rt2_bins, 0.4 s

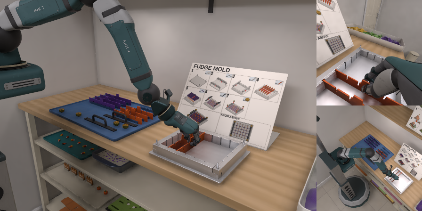R 437 -504 895, 45 4 -89, 3 -100 -3, 0, tips 15 39 125, 24 53 126, 7 53 126. Base. Camera -267 -924 1309, 73 60 -33, 63 -77 0

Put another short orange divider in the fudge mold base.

0 128 128 128 128 128 128 217 128 119 128 129 136 128 128 137 128 128 128 128
